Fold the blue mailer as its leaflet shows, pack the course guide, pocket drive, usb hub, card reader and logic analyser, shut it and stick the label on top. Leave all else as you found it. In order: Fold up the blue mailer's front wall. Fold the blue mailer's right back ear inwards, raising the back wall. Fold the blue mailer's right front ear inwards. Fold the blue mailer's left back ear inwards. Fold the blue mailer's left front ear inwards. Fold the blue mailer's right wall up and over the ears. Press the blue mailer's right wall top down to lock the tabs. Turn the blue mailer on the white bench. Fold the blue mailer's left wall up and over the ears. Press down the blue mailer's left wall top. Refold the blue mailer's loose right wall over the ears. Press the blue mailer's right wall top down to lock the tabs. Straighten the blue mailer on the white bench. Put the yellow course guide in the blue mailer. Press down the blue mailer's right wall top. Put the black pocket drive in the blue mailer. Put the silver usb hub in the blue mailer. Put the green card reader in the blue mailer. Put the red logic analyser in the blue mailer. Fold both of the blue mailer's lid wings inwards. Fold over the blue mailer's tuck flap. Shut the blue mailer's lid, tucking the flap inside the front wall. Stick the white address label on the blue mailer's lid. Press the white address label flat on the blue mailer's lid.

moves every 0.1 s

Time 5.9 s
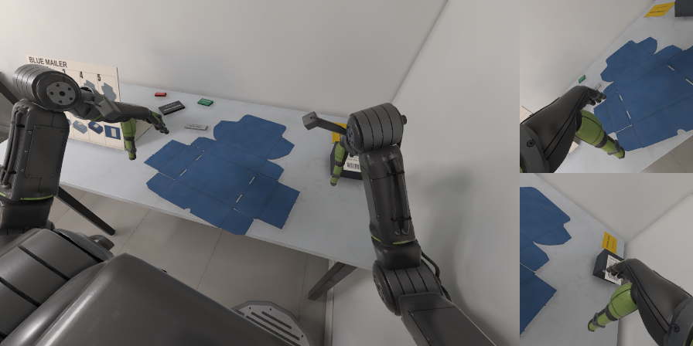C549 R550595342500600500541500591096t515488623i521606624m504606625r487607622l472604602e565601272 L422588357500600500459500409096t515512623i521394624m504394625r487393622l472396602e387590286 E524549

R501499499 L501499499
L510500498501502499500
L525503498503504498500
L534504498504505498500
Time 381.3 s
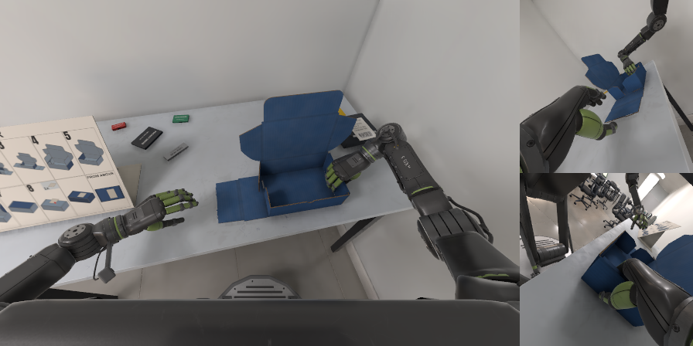C554 R564647341485599493409483462003t515540625i520559625m504557625r487554621l473553608e594598284 L442635309554576535436564459055t519467625i521394624m504398626r487395622l472396602e375584221 E500555

Lm500495499
hold
hold
R502500499500500505500
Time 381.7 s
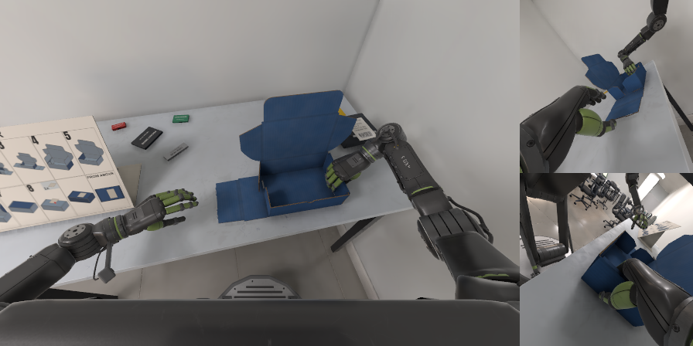C554 R564647341484598493409483462003t515540625i520559625m504557625r487554621l473553608e594598284 L442635309554576535436564459054t519463625i521394624m504394625r487393622l472396602e375584221 E500555

R503500498499500508500
R503500499498500510500e500496504
R503501499498500510500
R503501499498500510500
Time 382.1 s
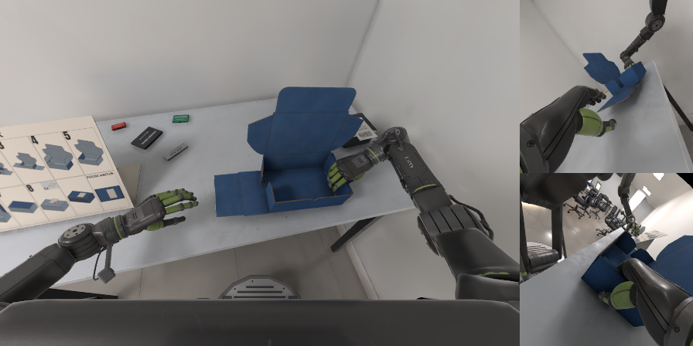C554 R565647341471595490412469463003t515540625i520559625m504557625r487554621l473553608e594597285 L442635309554576535436564459054t519463625i521394624m504394625r487393622l472396602e375584221 E500555

R502500499498500510500e497494508
R502500500498500509500
R503500500499500509500
R502500500499500510500
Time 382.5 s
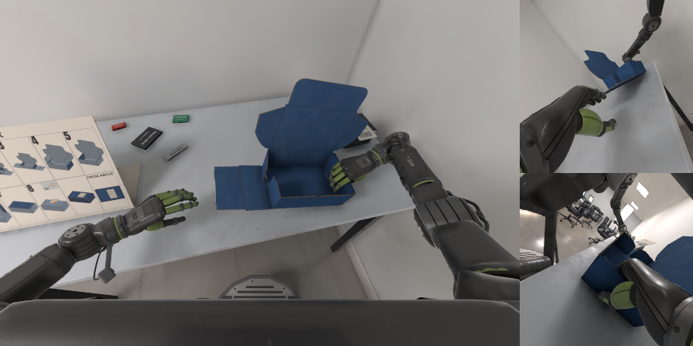C554 R565647341458590488417457464003t515540625i520559625m504557625r487554621l473553608e592595289 L442635309554576535436564459054t519463625i521394624m504394625r487393622l472396602e375584221 E500555

R502500500499500509500
R501500499499500506500
R500499499
hold
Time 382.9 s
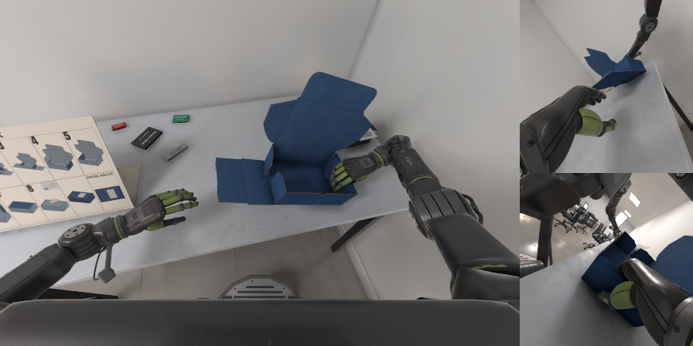C554 R565647341452587487421451464003t515540625i520559625m504557625r487554620l473553608e589593292 L442635309554576535436564459054t519463625i521394624m504394625r487393622l472396602e375584221 E500555

hold
Rt503536481r500499500
hold
R500499498
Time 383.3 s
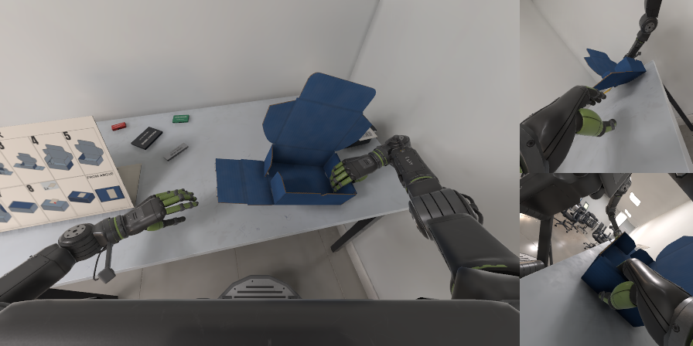C554 R565647341452587487420451464003t515540625i520559625m504557625r487555621l473553608e589593292 L442635309554576535436564459054t519463625i521394624m504394625r487393622l472396602e375584221 E500555

hold
hold
hold
L510503504
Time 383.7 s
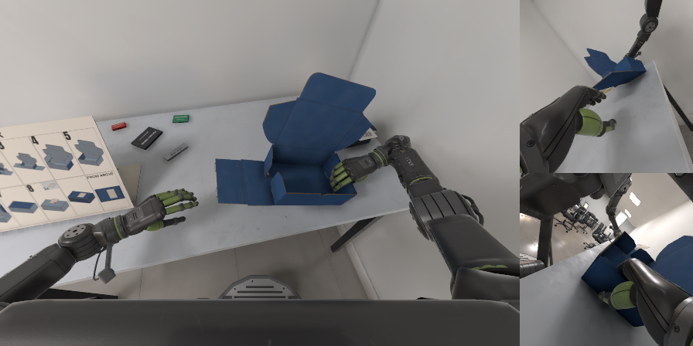C554 R565647340452587487420451464003t515540625i520559625m504557625r487555621l473553608e590593292 L442635309554577535436564459054t519463625i521394624m504394625r487393622l472396602e375584221 E500555

L520507508500501500500e508519510
L525510510
L525511509500501500500
L525511509500501500500
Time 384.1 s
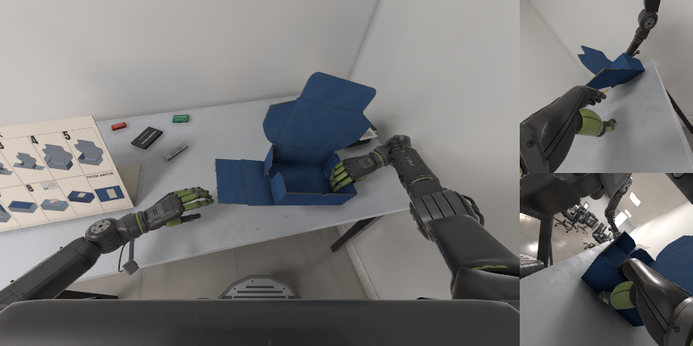C554 R565647340452587487420451464003t515540625i520559625m504557625r487555621l473553608e590594292 L452640314555576534435564460054t519463625i521394624m504393625r487393622l472396602e378592226 E500555

L525510510500502500500
R499498499500500498500 L525509510
R499498499501500495500 L523508508
R499498498501500493500 L514505504501501500500
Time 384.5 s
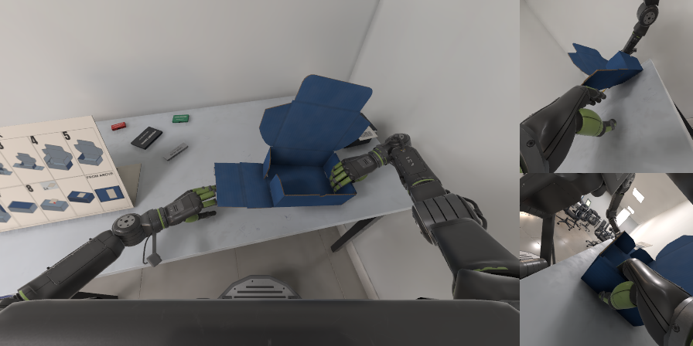C554 R565647340457589488418456464003t515540625i520559625m504557625r487555621l473553608e591594290 L463644318556576533434564461054t519463625i521394624m504393625r487393622l472396602e383599233 E500555

R498498498501500493500i499475488r500497499l500498500 L505501500
R498499498501500494500 L500499499500500500500
R497499499502500494500 L500499499
R497499498502500493500i497477489l500501500
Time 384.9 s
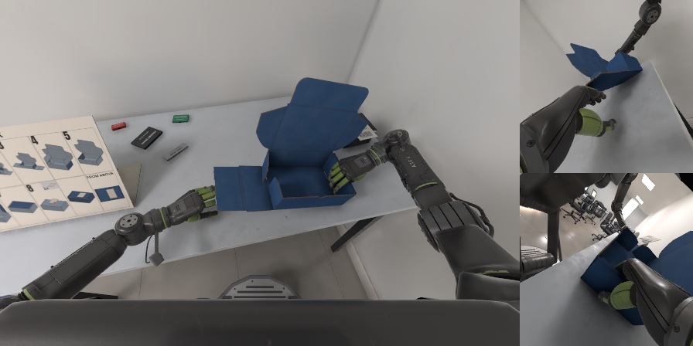C554 R565647340467594490414465463003t516540625i523559625m505556625r487554621l473552608e594596287 L463644318556576532434564461054t519463625i521394624m504393625r487393622l472396602e383600234 E500555

R498499498501500493500
R498499498501500494500
R498499499501500494500
R498499499501500493500
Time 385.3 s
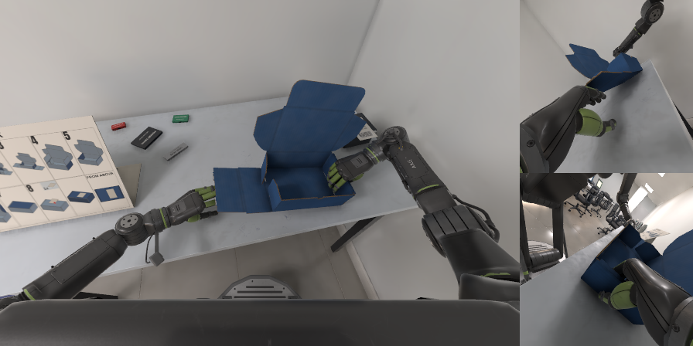C554 R564646340476597491411474463003t516540625i522559625m505556625r487554621l473553608e595596285 L463644318556576533434564461054t519463625i521394624m504394625r487393622l472396602e383600234 E500555

R498499499502500493500 Lm501500500
R498499499502500494500
R499499499501500496500
hold
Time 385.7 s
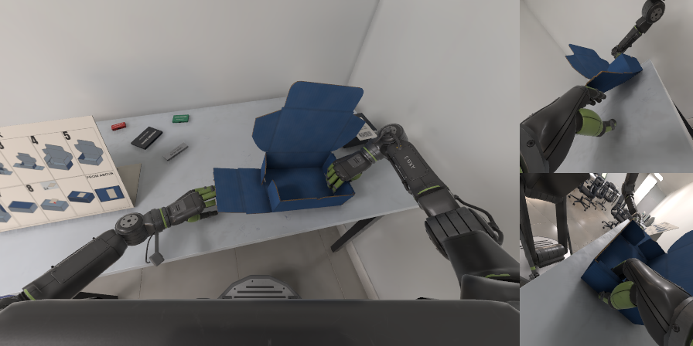C554 R564646340483598493409482463003t516539625i522558625m505556625r487554621l473553608e597596283 L463644318556576533434564461054t519463625i521394624m505394625r487393622l472396602e383600234 E500555

R500500499500499499500 Lm499500499
Lm498500499
hold
Rt500514495i499494497m500507500r500508500l499510501 Lm498499500
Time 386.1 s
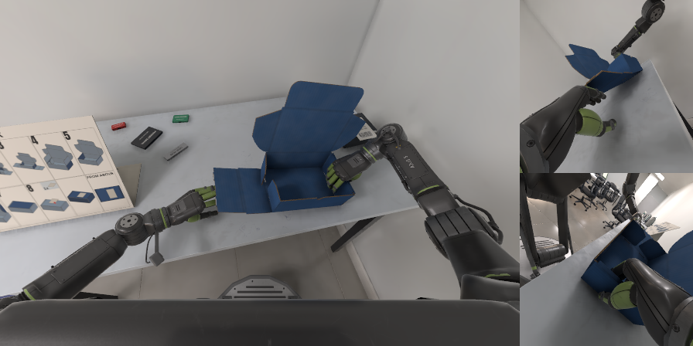C554 R564646340484598493409482462003t516539625i522558625m505556625r487554621l473554609e597596284 L463644318556576533434564461054t519463625i521394624m503394625r487393622l472396602e384600234 E500555

Rt501500500i500508500m501508499r500508499l498513502 Lm500499501
Rt500501500i500517503m501510501r500513502l498515502 Lm501499501
Rt500499500i500517503m501517505r500517504l500516501 Lm503499501
Ri500518501m500517504r500517503l501516499 Lm503500501
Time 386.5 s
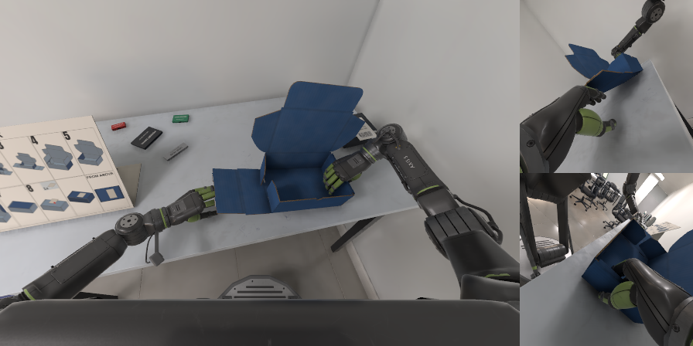C554 R564647340484598493409482462021t516539625i522577628m506573628r487572623l471575611e596596283 L463644318556576533434564461054t519463625i521394624m505393626r487393622l472396602e383600234 E500555

Ri501518500m500518503r499517502l502516498 Lm503501500
Ri501518498m500517501r498517500l502516496 Lm501502499
Rt500501500i502517497m501518500r498518499l501515495 Lm499502498
Ri501514497m501518499r498518498l500513495 Lm496500498
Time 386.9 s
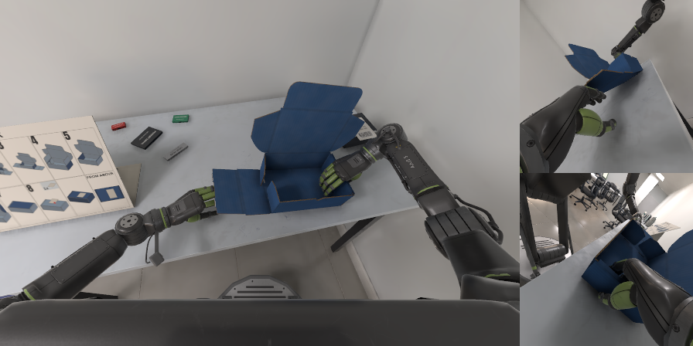C554 R564646340484598493409482462042t516539625i524600625m506593629r485595624l473595606e596596284 L463644318556576533434564461053t519463625i521394624m505396625r487393622l472396602e383600234 E500555

Ri501508498m501518498r498516497 Lm495498498
Ri501505499m501517497l500505498 Lm495496500
Ri501504499m500513496l500503499 Lm498496501
Ri500503499m500509495l499503499 Lm501498502
